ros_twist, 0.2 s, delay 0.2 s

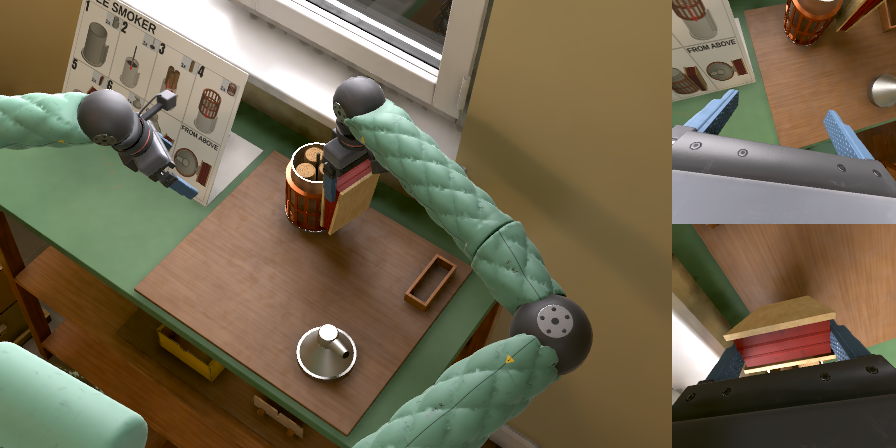R 826 -141 974, 0 0 -100, -88 48 0, 92. L 697 146 1024, 36 -34 -87, -67 -74 1, 110. Camera -221 -411 2320, 57 16 -81, 33 -94 5

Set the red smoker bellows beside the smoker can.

right_twist: {linear: {x: 0.001, y: -0.001, z: -0.018}, angular: {x: 0.00, y: 0.00, z: 0.00}}
right_gripper: {position: 0.082}
left_twist: {linear: {x: 0.000, y: 0.000, z: 0.000}, angular: {x: 0.00, y: 0.00, z: 0.00}}
left_gripper: {position: 0.110}
